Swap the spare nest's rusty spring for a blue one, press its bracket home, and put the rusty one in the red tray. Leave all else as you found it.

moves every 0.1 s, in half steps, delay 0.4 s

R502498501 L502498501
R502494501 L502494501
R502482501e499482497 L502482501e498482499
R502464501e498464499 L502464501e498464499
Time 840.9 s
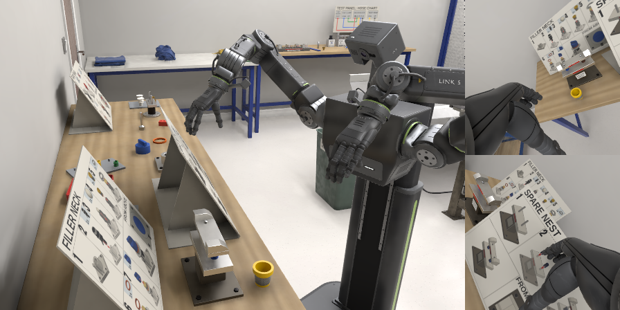C522 R483592525500600500423500436081t513490603i518589604m503590605r489590602l476588586e523545612 L561585440500600500577500564081t513510603i518411604m503410605r489410602l476412586e655548445

R503446502e498448499 L503446502e498448499
R503434502e501444498 L503436502e497442501
R503436502e501444498 L503436502e497444501
R502438501e502444497 L502438501e497446501
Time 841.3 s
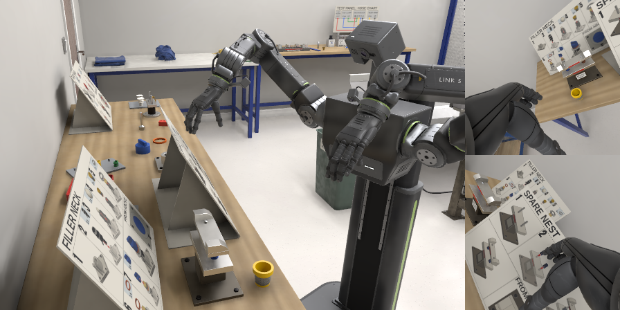C522 R483590525500600500423500436081t513490603i518589604m503590605r489590602l476588586e523544612 L561583440500600500577500564081t513510603i518411604m503410605r489410602l476412586e654547445

R502446501e499448497 L502446501e497448501
R502448501e499450497 L502448501e497448501
R502454501e498452499 L502454501e498450499
R502464501e497454498 L502464501e499454497
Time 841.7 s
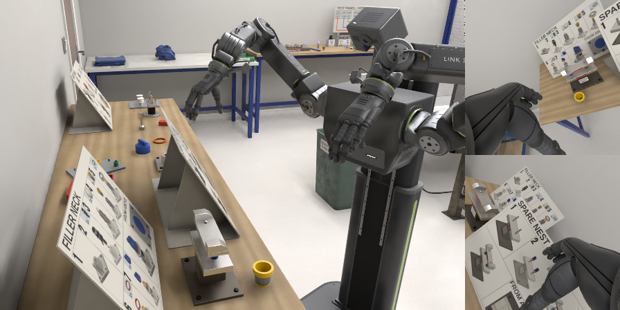C522 R483581525500600500423500436081t513490603i518589604m503590605r489590602l476588586e523535612 L561574440500600500577500564081t513510603i518411604m503410605r489410602l476412586e655538445

hold
R502492501
L502498501
hold
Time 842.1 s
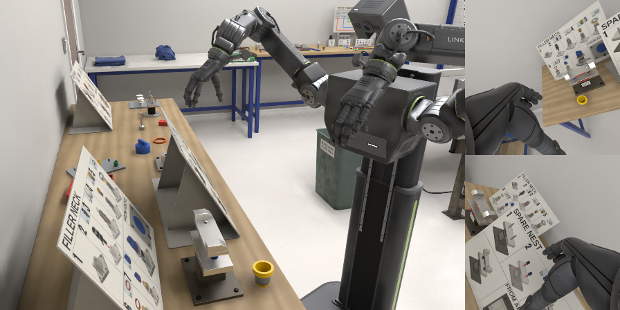C522 R483571525500600500423500436081t513490603i518589604m503590605r489590602l476588586e523526612 L561564440500600500577500564081t513510603i518411604m503410605r489410602l476412586e654529446

hold
hold
hold
Rr500497501
Ri501500500m501500500r500480500l501490505
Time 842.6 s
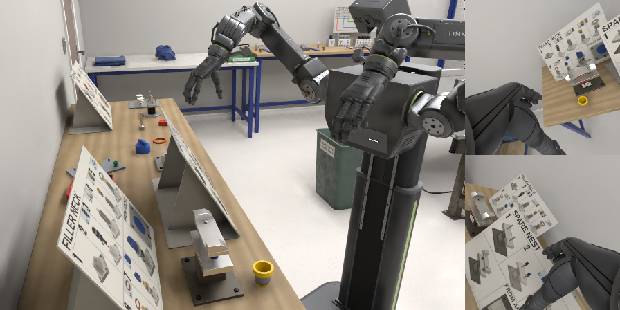C522 R483570525500600500423500436081t513490603i518589604m503590605r489590602l476588586e523523612 L561562440500600500577500564081t513510603i518411604m503410605r489410602l476412586e655525445

Ri502500500r501451484l504464503
Rm502500500r502450462l506447484
Rr502468457l505458462
Rr501491473l502482463
Rl501498481
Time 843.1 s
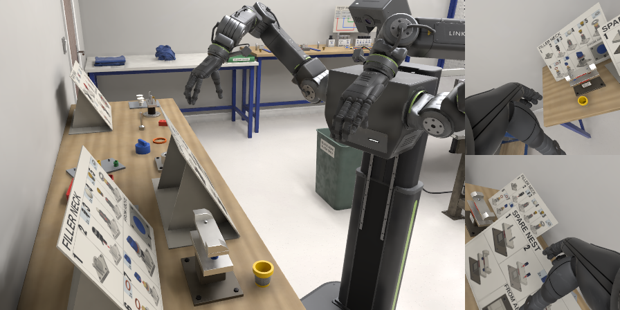C522 R483570525500600500423500436081t513490603i518589604m504590605r489576603l477582589e523523612 L561562440500600500577500564081t513510603i518411604m503410605r489410602l476412586e655525445

Rr500500498l500501494
R499496506500502500500t500503501i500493501m500496500r500501496l500501497 L498500508500502500500t500497501i500504501m500504500r500504500l500503502
R490492517500510500500t500509501i500488501m500491500 L482502522500508500500t500496501i500505501m500505500r500505500e479504492
R477486533500520500500t500511501i500486500m500488500 L462506540500516500500t500495501i500505501m500505500r500505500l500503502e461504488
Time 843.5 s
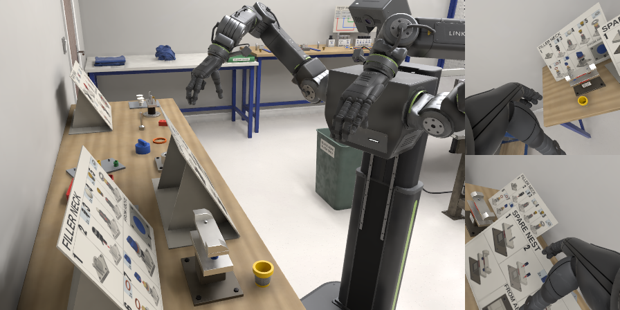C522 R483570525500600500423500436081t513490603i520589604m505590605r491533560l482532554e523523612 L561562440500600500577500564081t513510603i518411604m503410605r489410602l476412586e655525445

R463478552499530502500t500511500i500489500m500488500 L438510563500526500500t500495500i500504500m500505500r500504500l500503502e440496494
R452472567499538502500t500511500i500489500m500488500 L420514580500534500500t500490502i500505501m500502500r500503500e423488502
R446470573499542502500t500512500i500494500m500488500 L409516592499540502500t500499500i500499500r500501500l501500500e412484509
R450470570500542500500t500506500i500495500m500495500 L405514597501542503500t500501500i500499500m500501500r500501500l500501500e406488512
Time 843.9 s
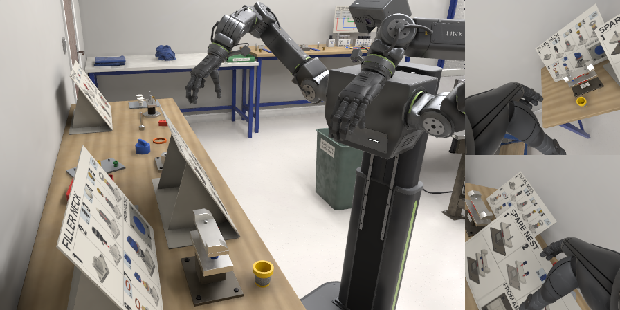C522 R482569526500600500421500438073t513495605i520579605m505583605r491534556l482533550e523523613 L559563442500600500578500562080t513507604i518416605m503414605r490414602l476415587e654525445

R460476558502536501500t500504500m500496500 L404516599501542503500e401492517
R472480542502526501500 L404516596502542501500e399498520
Rt501514498i500493499m500492498r500500498l500500499 L404516596501542503500e395504525
Rt500502500i501500500m500499500r500499500l501500500 L404516596501542503500e394512527
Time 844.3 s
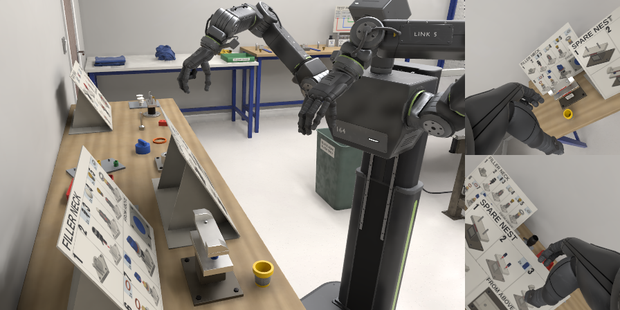C522 R473565537500600499410500457046t513509605i520567605m505568605r491534556l482533550e526523617 L545565455501600499589500545071t513501605i518418606m503417605r490417602l477417588e641523445

R501498503500502500500i500501500 L405518597501542503500e395518529
Rr500500501l500500501 L405518597501542503500e392526535
L405516597501542503500e392532539
L405516594501542503500e392540546
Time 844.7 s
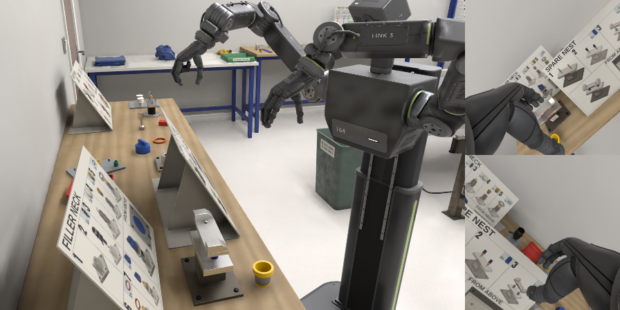C522 R468562544500600500404500471033t513517604i520563605m505563604r491534555l482533550e527522618 L528568472501600500598499522072t513503605i518418606m503418605r490418602l476418588e624522449

L405516594501540503500e392546553
L406516592501540503500e394554562
L409516592501540503500e396564570
L417516585501538503500e404572572
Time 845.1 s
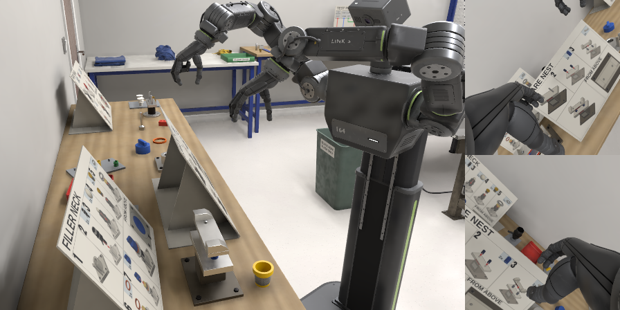C522 R468562544500600499404500471039t513513605i520565605m505565605r491534556l482533550e527522618 L511571489501600499600499497072t513503605i518418606m503418605r490418602l476418588e605526455

L433512571501530503500e422564570
L454510549501522503500
L476504528
hold
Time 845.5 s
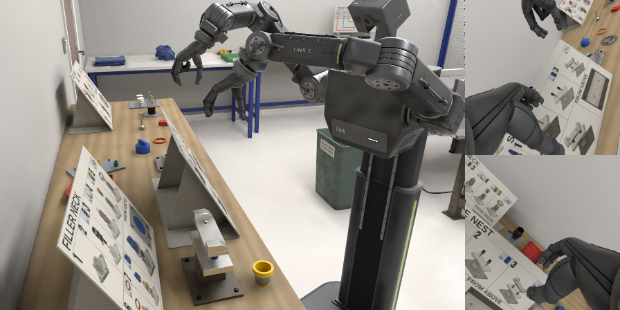C522 R468562544500600500404500471040t513513605i520565605m505565605r491534556l482533550e527522618 L495574505501600499596499473072t513503605i518418606m503418605r490418602l476418588e587534466

hold
hold
hold
hold
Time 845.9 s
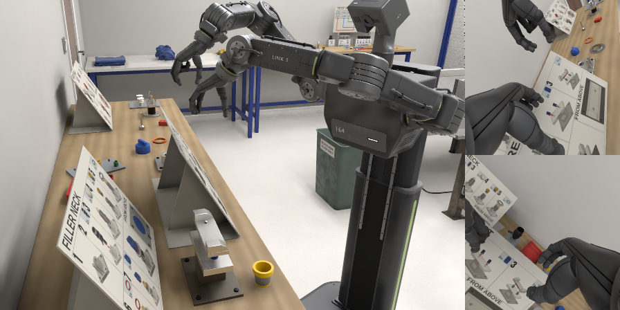C522 R468562544500600499404500471040t513513605i520565605m505565605r491534556l482533550e527522618 L486576513500600500592500461072t513503605i518418606m503418605r490418602l476418588e576543476

hold
R507496500 L506498499
R507496500 L506496499
hold
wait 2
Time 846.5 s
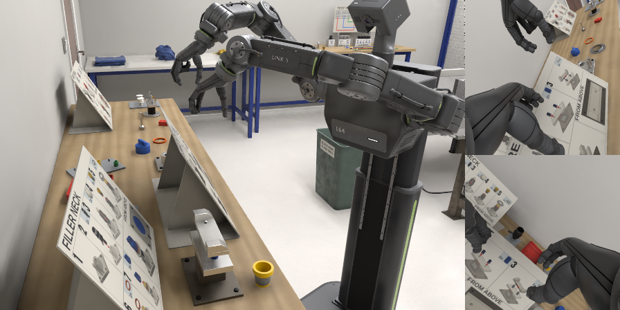C522 R468562544500600499404500471040t513513605i520565605m505565605r491534556l482533550e527522618 L486576513500600500592500461072t513503605i518418606m503418605r490418602l476418588e576543476

hold
B501498504
B504494514
B509488527
B513482539
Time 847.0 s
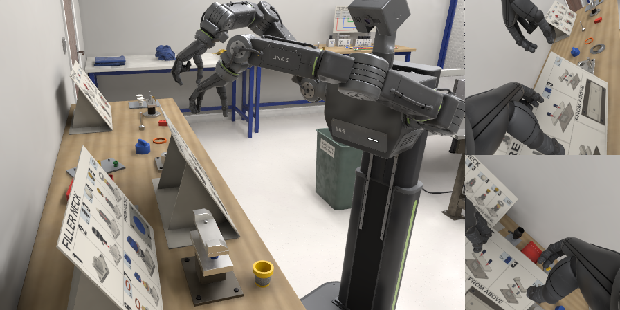C522 R468561544500600499404500471040t513513605i520565605m505565605r491534556l482533550e527522618 L486576513500600500592500461072t513503605i518418606m503418605r490418602l476418588e576543476

B517476550
B520472559
B523470567
B525468573
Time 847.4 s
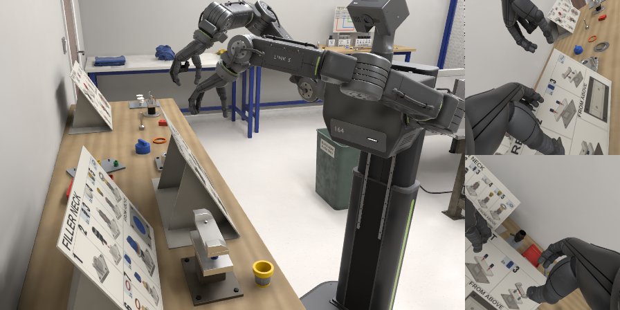C522 R467561539500600499406499467040t513513605i520565605m505565605r491534556l482533550e522522615 L486575509499600500594500465072t513503605i518418606m503418605r490418602l476418588e576543475

B526466577
B526465578
B526465577
B525466574
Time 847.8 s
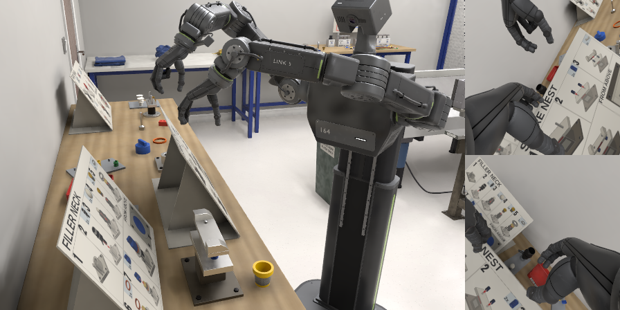C522 R457562516500600499412500452040t513513605i520565605m505565605r491534556l482533550e500522600 L481576490500600500598500481072t513503605i518418606m503418605r490418602l476418588e577543472

B524469569
B521472562
B518476553
B514481542
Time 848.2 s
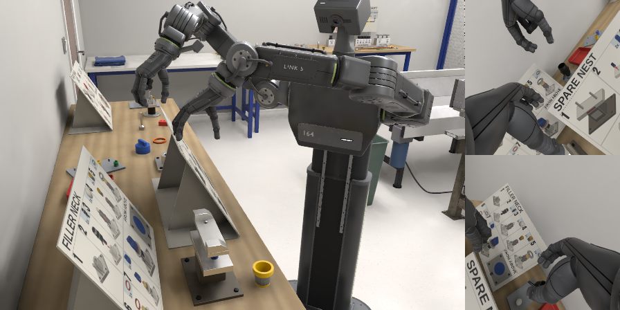C522 R453562482500600500426500433040t513513605i520565605m505565605r491534556l482533550e475522574 L482576462500600500600500504072t513503605i518418606m503418605r490418602l476418588e579543467

B510486530
B505492517
hold
hold
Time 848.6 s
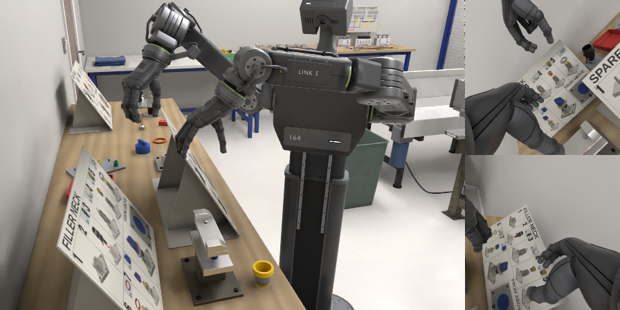C522 R454562455500600500440500420040t513513605i520565605m505565605r491534556l482533550e459521550 L487576441500600500597500522072t513503605i518418606m503418605r490418602l476418588e582543464

hold
hold
hold
hold
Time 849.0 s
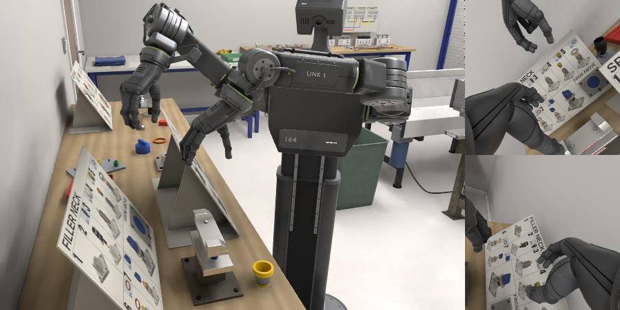C522 R456562446500600500445500417040t513513605i520565605m505565605r491534556l482533550e455521542 L489576434500600500596500528072t513503605i518418606m503418605r490418602l476418588e583543463

hold
hold
L505518502
L504540501
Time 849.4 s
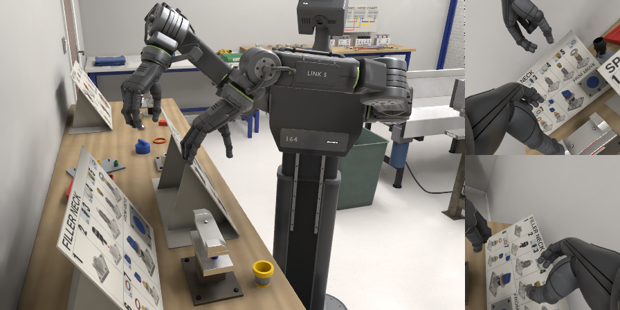C522 R456562447500600500444500417040t513513605i520565605m505565605r491534556l482533550e455522542 L489576435500600500596500528072t513503605i518418606m503418605r490418602l476418588e582543463

L504572501e509544478
L504590501e510554473
L504602501e512568473
L504600501500498500500e509566478
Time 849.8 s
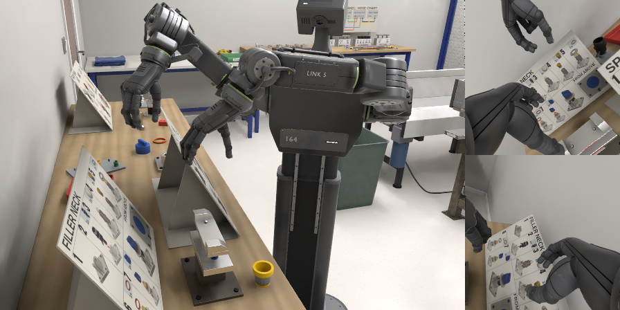C522 R456561447500600499444500417040t513513605i520565605m505565605r491534556l482533550e455522542 L489576435500600500596500528072t513503605i518418606m503418605r490418602l476418588e583543463

L505584502e502562482
L503562503e502552489
L503536503e500536494
hold
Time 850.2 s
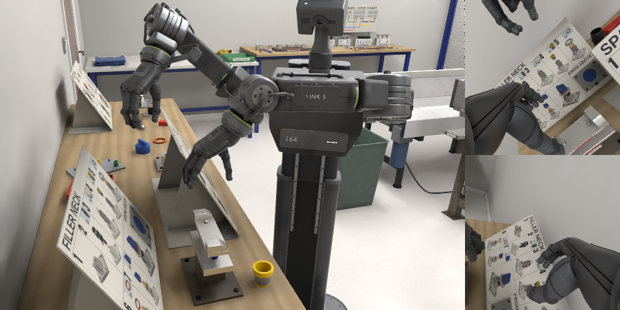C522 R456562447500600500444500417040t513513605i520565605m505565605r491534556l482533550e455522542 L490591434500600500596500528072t513503605i518418606m503418605r490418602l476418588e585551458

hold
hold
L503516501501500502500t500499500i500502500m500503500r500503500l501511503
L503536501t500496500i500504500m500505500r500505500l501514503
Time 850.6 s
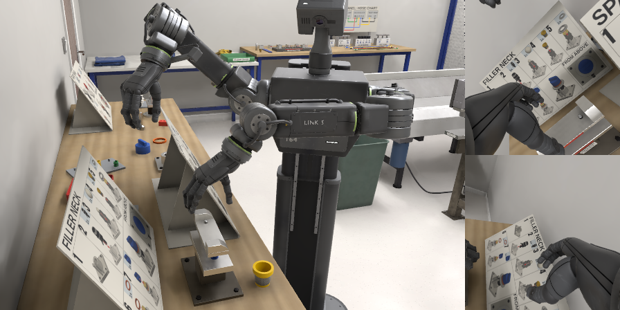C522 R456562447500600499444500417040t513513605i520565605m505565605r491534556l482533550e455522542 L490603434500600500596500529072t513503605i518418606m503418605r490418602l476418588e586560456

L503556501m500505500r500505500l500512502
L503562501t500497500i500503500m500505500r500505500l500508501
L503560501t500497500i500503500m500505500r500505500l500506500e497546497
L503552503t500497500i500503500m500505500r500505500l500506500e499544498
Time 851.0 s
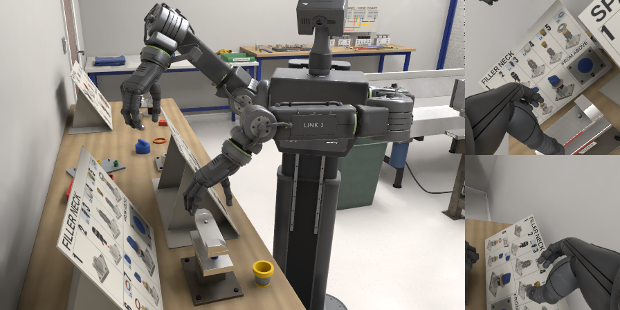C522 R456561447500600499444500417040t513513605i520565605m505565605r491534556l482533550e455522542 L490604434500600500596500529072t513503605i518419606m503419605r490419602l476421589e586561456

L503544503t500497500i500503500m500505500r500505500l500505500e497538499
L503536503t500497500i500503500m500505500r500505500l500505500
L503524501t500497500i500503500m500505500r500505500l500505500
Lt500497500i500503500m500505500r500505500l500505500
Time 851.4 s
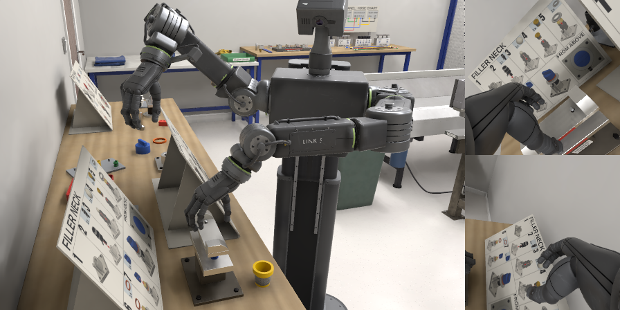C522 R456562447500600500444500417040t513513605i520565605m505565605r491534556l482533550e455522542 L490614434500600500596500529062t513499605i518423606m503426605r490425602l477435592e586568455

Lt500497500i500503500m500505500r500505500l500505500
Lt500497500i500503500m499500500r500505500l500505500
Lt500496500i500504500m500499500r500499500l500505500
Lt500496500i500504500r500499500l500505500
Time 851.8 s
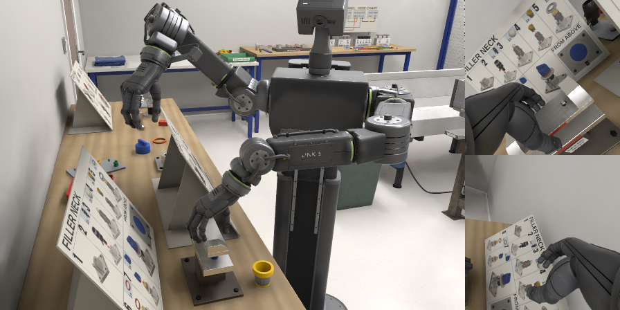C522 R456561447500600499444500417040t513513605i520565605m505565605r491534556l482533550e455522542 L490621434499600500596501529053t513495605i518427606m504432605r490431602l477441592e586573455

Lt500496500i500504500l501505500
Lt500495500i500505500l501506500
Lt500494500i500501500l500506500
Lt500489498i500506499m500503499r500502500l499490500
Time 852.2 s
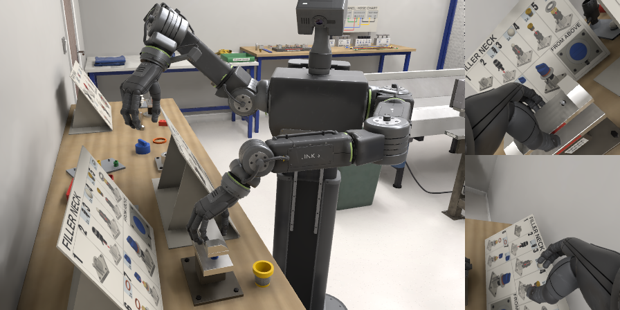C522 R456562447500600499444500417040t513513605i520565605m505565605r491534556l482533550e455522542 L489622434499600500596501529047t513491605i517431606m503433605r490434602l476447592e586573455

Lt502468490i500517496m500509498r500504499l500484500
Lt505453478i499527492m500514496r500507499
Lt506451474i499530490m500515496r500508499l501494500
L501498502t506450473i499532489m500518495l501501499
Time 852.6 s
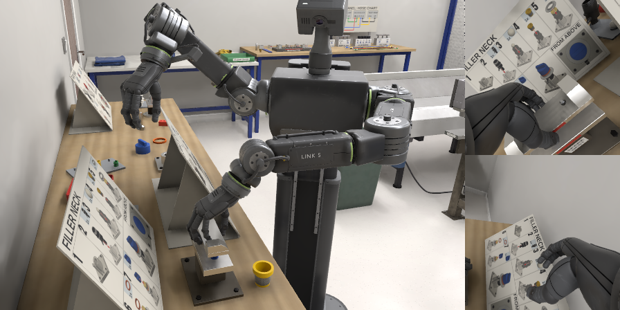C522 R456562447500600499444500417040t513513605i520565605m505565605r491534556l482533550e455522542 L490622434499600500596501529043t513488605i517434606m503433605r490433602l477452592e586573455

L501494502l501505499
L501490502
L502486499t508450471i505532489r501509498l500497500
L502482499
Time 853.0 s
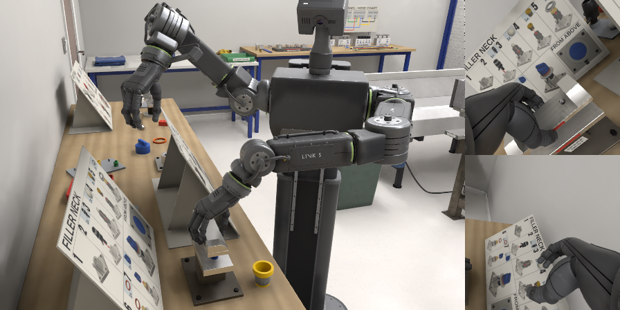C522 R456561447500600499444500417040t513513605i520565605m505565605r491534556l482533550e455522542 L490622434499600500596501529039t513485604i517434605m503433605r489433602l477440592e586573455

L503480501
L501476504
hold
hold
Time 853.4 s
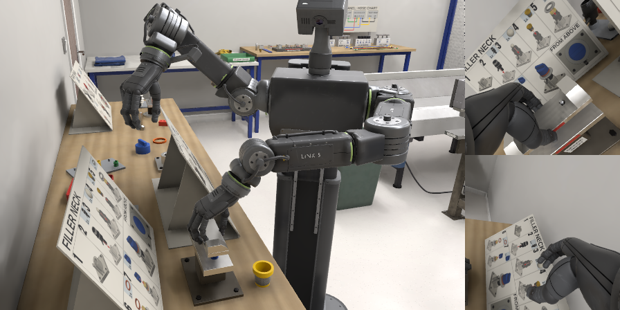C522 R456562447500600500444500417040t513513605i520565605m505565605r491534556l482533550e455522542 L490622434500600500596500528038t512485605i514435605m502434605r489434602l477443591e586573455

hold
hold
hold
L503480503t504451474i498529490m501516495r500507499
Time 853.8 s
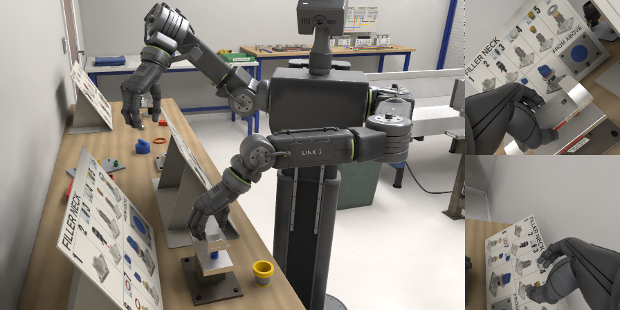C522 R456561447500600499444500417040t513513605i520565605m505565605r491534556l482533550e455522542 L490619434499600500596501529038t514485605i519435605m503434605r490434602l477439591e586572455

R503502503 L504466501t502458481i498525493m501514496r500506499
R513514502 L512450492t501463486i499521495m500512497r500505499
R528534501 L522446478t500467489i500519496m500511498
R544558498 L541458452t500470491i500518497m500510498r500504500
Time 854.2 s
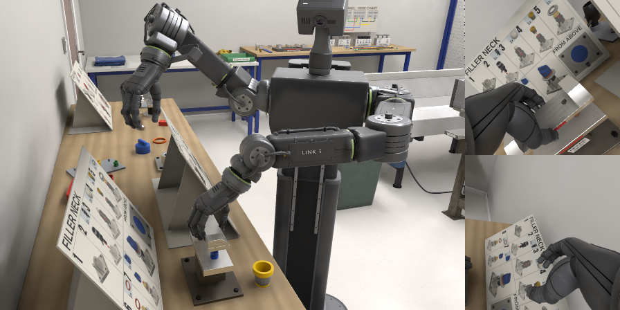C522 R456562447500600500444500417040t513513605i520565605m505565605r491534556l482533550e455522542 L490619434499600500596500529038t514485605i519435605m503434605r490434602l477439591e586572455

R558578497 L558474429t500472492i500517497m500509498
R566590496 L571490412t500473493i500516497r500503500
R571596497e498512456 L572496409t500474493m500508498
R570600499500498500500e494518447 L569498413t500475493i500515497e523508492
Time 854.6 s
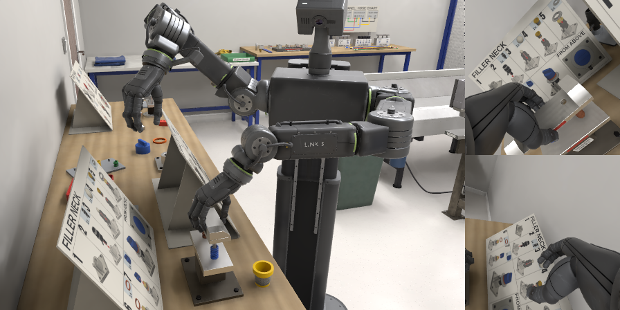C522 R457564447500600499444500417040t513513605i520565605m505565605r491534556l482533550e455522541 L491612433499600500596501529039t514486605i518434605m503434605r489434602l477439591e587569454

R570600499e487530439 L564498421t500475494e515506495
R570600499e495528430 L552498437t500476494i500514497e508504497
R569600497e495538424 L541498454
R564598497e498542420 L525496474
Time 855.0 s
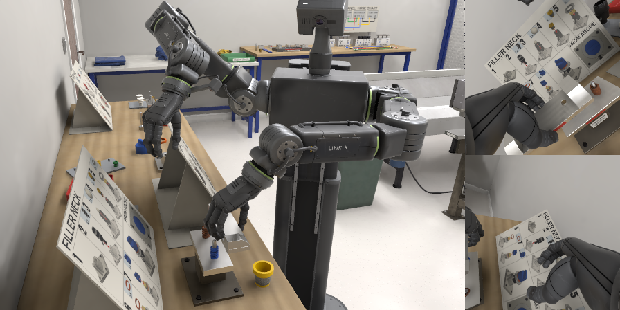C522 R468579445500600500444500417040t513513605i520565605m505565605r491534556l482533550e456521536 L501609419499600500596501529040t513487605i518435606m503434606r489434602l477439591e593570452

R556594497e495550425
R538578500e496544440 Lm500507498
R522558501
R510534503
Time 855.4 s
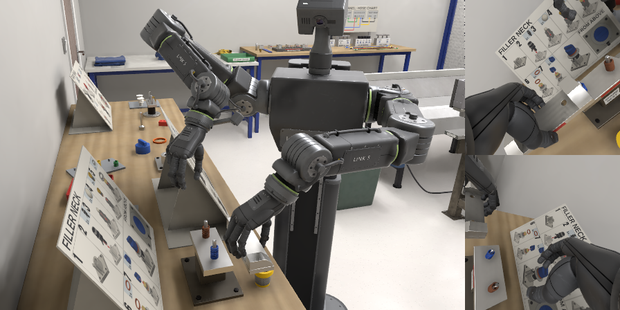C522 R479597445499600500445500417040t513513605i520565605m505565605r491534556l482533550e455526525 L510610406499600500596500529040t512487605i518435605m503434606r489434602l477439591e596571451

hold
hold
hold
hold
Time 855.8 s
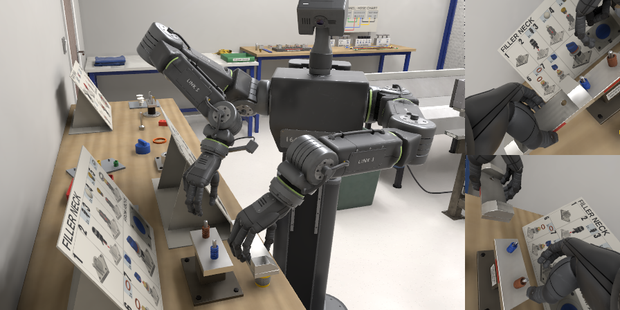C522 R487611444500600500445500417040t513513605i520565605m505565605r491534556l482533550e454533514 L512610404499600500596501529040t512487605i518435605m503434605r489434602l477439591e596571451

R501514502t500504500i500498500m500497500
R501530502500498500500t500506500i500495500m500495500
R501544502t500506500m500495500
R503546501t500505500i500496500m500495500 Lt501476495i499513498
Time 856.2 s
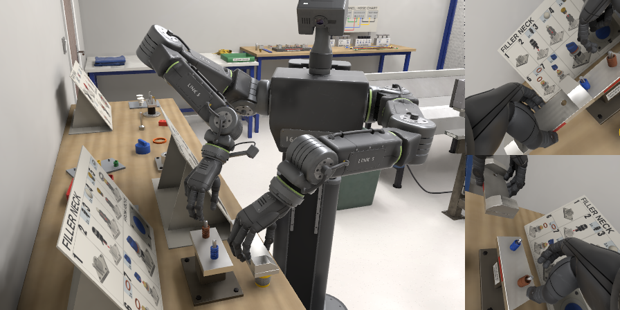C522 R487614444500600500445500417040t513513605i520565605m505565605r491534556l482533550e454534513 L512610405499600500596501529040t512487605i518435605m503434605r489434602l477439591e596571451

R503544501t500505500i500496500m500495500
R503538503t500504500i500496500m500495500
R501524504t500505500i500496500m500495500
Rt500504500i500496500m500495500
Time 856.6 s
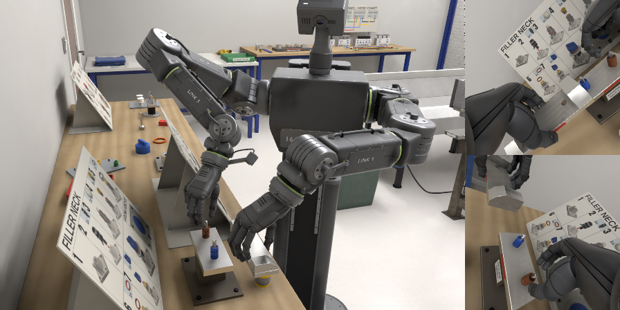C522 R487619444500600500446500416029t513519605i520561605m505561605r491534556l482533550e454536511 L512610405499600500596501529040t512487605i518435605m503434605r489434602l477439591e596571451

R503502503t500504500i500496500m500495500
Rt500505500i500496500m500495500
Rt500505500i500495500
Rt499500499i500495500m500500499
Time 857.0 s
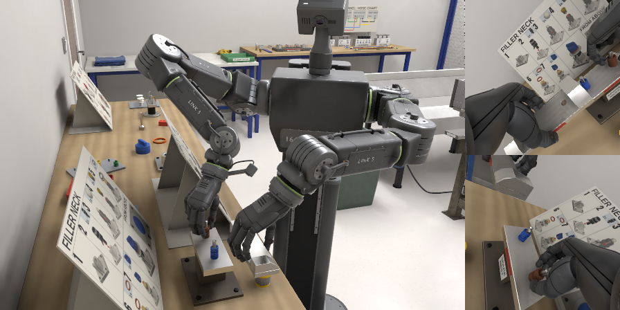C522 R487625444500600500446500416019t513524605i520556605m505554605r491534556l482533550e454539508 L512610404499600500596501529040t512487605i517435606m503434605r489434602l477439591e596571451

Rt500504499i500499500m500497499
R501496502t500509497i500498499m500495498r500500499l501500499
R501478502t501512497m500494498r500500497l501500498
R503458501i499497499
